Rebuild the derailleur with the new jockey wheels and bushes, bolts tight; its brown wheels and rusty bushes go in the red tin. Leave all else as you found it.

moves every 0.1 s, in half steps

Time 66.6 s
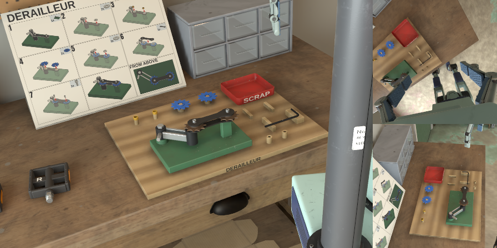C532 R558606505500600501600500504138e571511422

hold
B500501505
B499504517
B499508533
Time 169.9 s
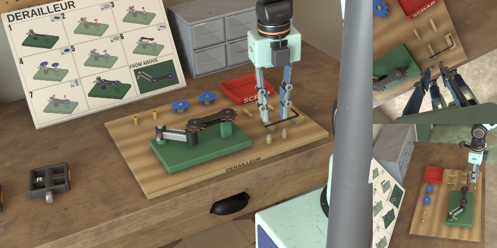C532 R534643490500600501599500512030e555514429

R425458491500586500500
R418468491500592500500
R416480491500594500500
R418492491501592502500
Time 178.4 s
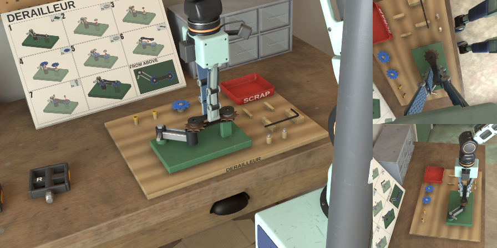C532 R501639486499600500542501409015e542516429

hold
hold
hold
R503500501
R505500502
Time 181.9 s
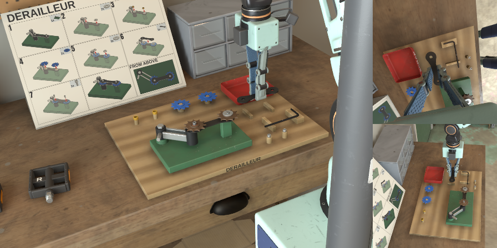C532 R531648519500600500541500409015e546525449

R518546521
R505536507
R503524501
R500516500
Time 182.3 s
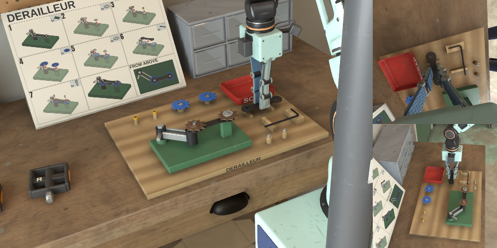C532 R532655521500600501541501409015e546529454

R499512498
hold
R500502500
hold
hold
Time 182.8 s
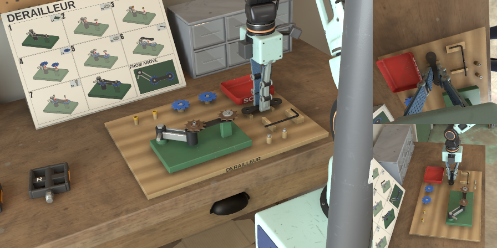C532 R532656521500600501541501409015e546529455

R500502500500500500513
hold
hold
hold
hold
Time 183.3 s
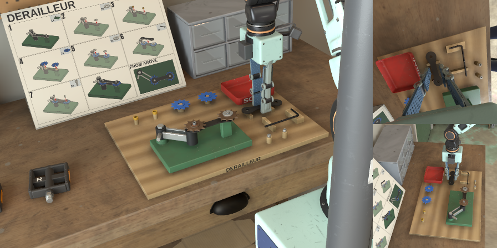C532 R532656521500600501541501409028e546529455

hold
R500488500
R499476498
R492466490e508484480
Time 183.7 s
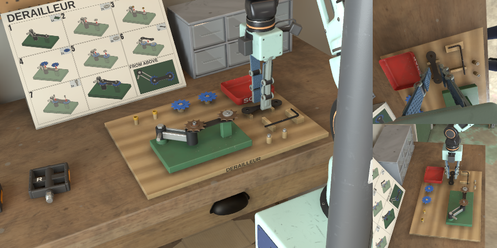C532 R532653521500600501541501409028e546528454

R483458476500500500505
R469450456
R457446439
R456450437
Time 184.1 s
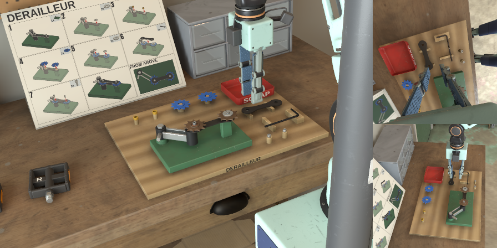C532 R524642510500600502541502409033e547521443

R462456446
R464472451
R466488451
R462496446
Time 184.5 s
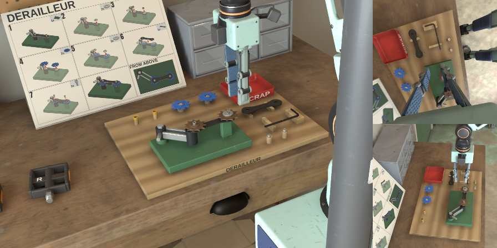C532 R516637498500600501541501409033e546517433

R459498444
R470502458
R483504476
R492504490
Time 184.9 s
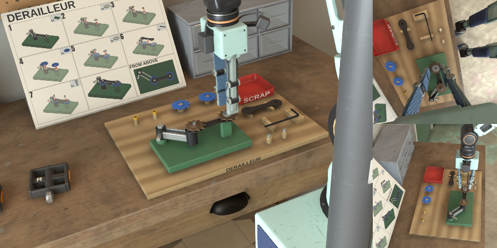C532 R510637491500600501541501409033e546515428

hold
R500500500
hold
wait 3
R500508500
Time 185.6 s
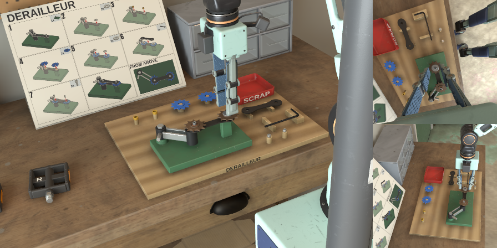C532 R510637490499600501541501409033e546515428

R500514500
R500516500
R500512500
R500508500
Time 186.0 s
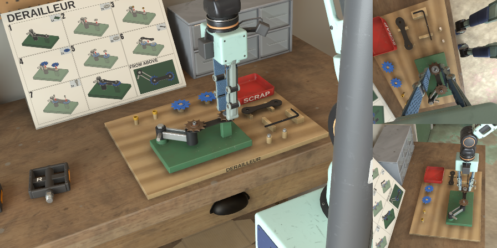C532 R510640491499600501541501409033e545516430

hold
hold
R500500500500500500490
R500500500500500500484
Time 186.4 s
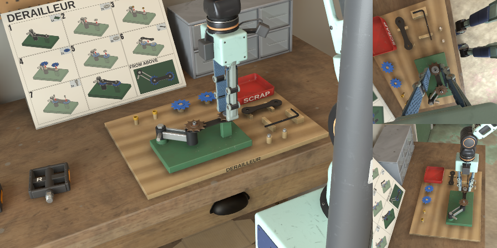C532 R510640491499600501541501409030e545516430

hold
R500500500
hold
R500500500500500500494
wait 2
R500492500
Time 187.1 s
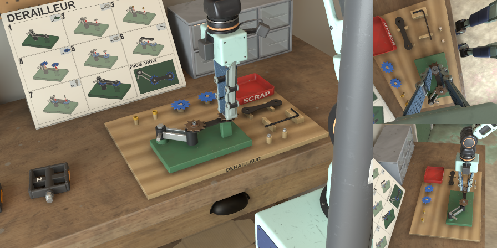C532 R510640490499600501541501409022e545516430

R503484501500496500500
R508480506500482500500
R519480512500464500500
R533490522500438500500
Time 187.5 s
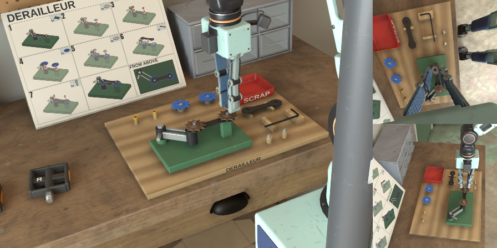C532 R512636492499600501554501416022e547515428

R542500528499418498500
R540506528499418498500
R537510527500422500500
R539528527500422500500
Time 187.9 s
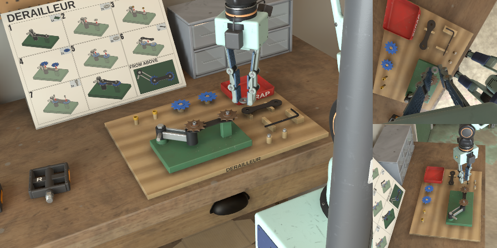C532 R521637498500600500592501461022e550516432

R542544528500416500500
R542552530500414500500
R542548528502418499500
R531536521502438499500
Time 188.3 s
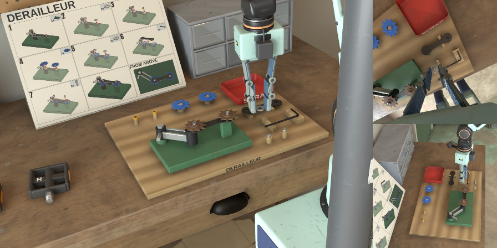C532 R531648504500600500597500524022e554520442

R519524512502460499500
R508510506502482499500e513506512
R500502500500496500500e510502505
Re503502501
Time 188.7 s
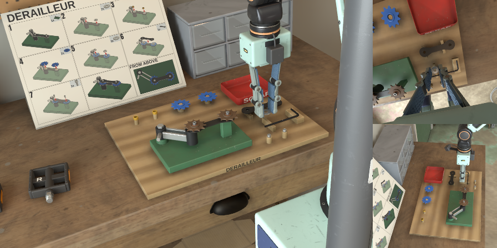C532 R533651506500600501591500541022e556521445

R500500500
hold
hold
hold
R500508500
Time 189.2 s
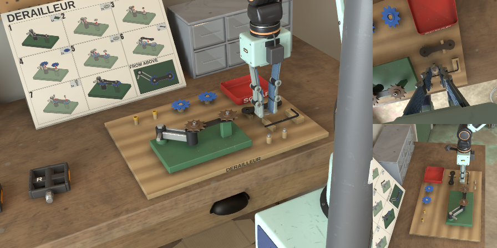C532 R533651506500600501591500541022e556521445

R500518500
R500520500
R500516500
R500510500
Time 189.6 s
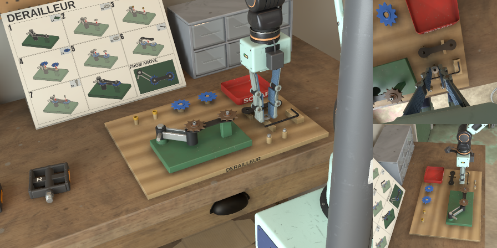C532 R533655506500600501591500541022e556523447

R500506500500498500500
hold
hold
hold
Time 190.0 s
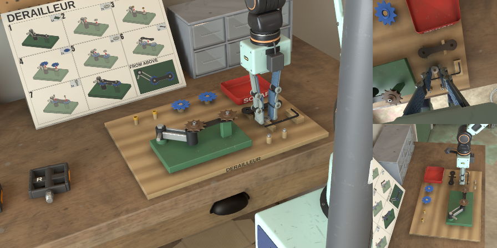C532 R533655506500600501591500541022e556523448

R500500500500500500510
R500500500500500500509
hold
hold
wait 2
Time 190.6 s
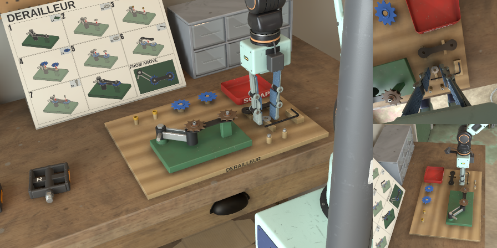C532 R533655506500600501591500541031e556523448

R500488500
R499474498500504500500
R491458493500520500500
R481444488500538500531
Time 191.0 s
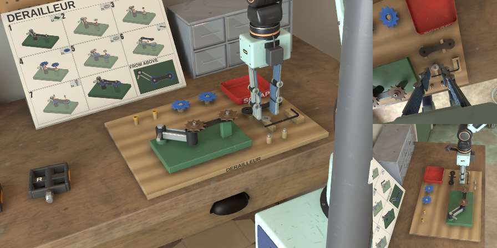C532 R532650505500600501594500535031e556521444

R470436481500558500500
R464438477500570500500
R466458476498568501500
R467478478498568501500
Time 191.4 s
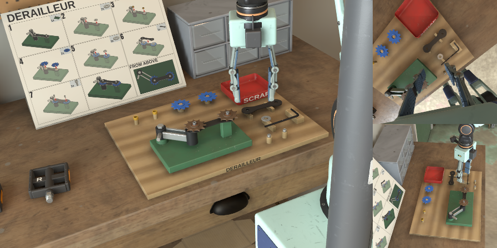C532 R525637500500600501599500488062e552516434

R461492473500578500500
R453498468500594500500
R452500466500598500500
R455502467498594501500
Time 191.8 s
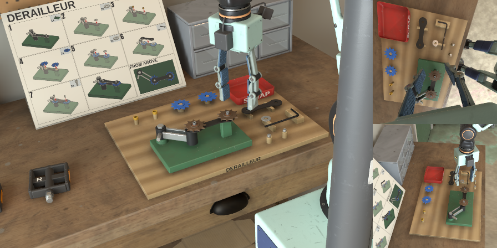C532 R516636494500600501571501429062e548515430

R466504476498568501500
R481508488500540500500
R492506496500518500500
R497502499
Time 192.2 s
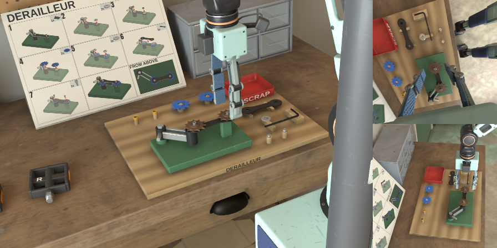C532 R510638490500600501541500409062e545515429

hold
hold
hold
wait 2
R500510500
